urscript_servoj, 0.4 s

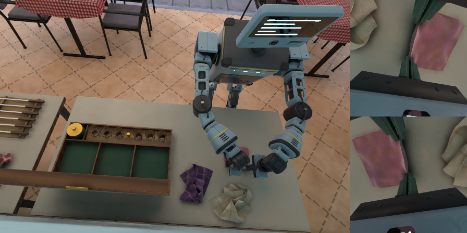R joints 109 6 -81 45 89 -88 -52, 634 -61 25, -13 16 -98, 99 0 -13, 2. L joints 111 1 -85 39 92 -87 -53, 635 36 27, -13 -15 -98, -99 0 13, 3. Torso joints 371. Base. Camera 918 -418 1022, -50 3 -86, -5 100 6
servoj([1.9073, 0.1086, -1.4195, 0.7779, 1.5549, -1.5399, -0.9065]) # right
rq_move(249) # right
servoj([1.9386, 0.0244, -1.4827, 0.6781, 1.6129, -1.5189, -0.9252]) # left
rq_move(249) # left
set_torso([0.371])
set_base([0.000, 0.000, 0.0000])

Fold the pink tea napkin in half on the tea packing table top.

servoj([1.9080, 0.1115, -1.4245, 0.7878, 1.5463, -1.5358, -0.8991]) # right
rq_move(215) # right
servoj([1.9378, 0.0340, -1.4825, 0.6969, 1.6084, -1.5141, -0.9167]) # left
rq_move(226) # left
set_base([0.000, 0.000, 0.0001])
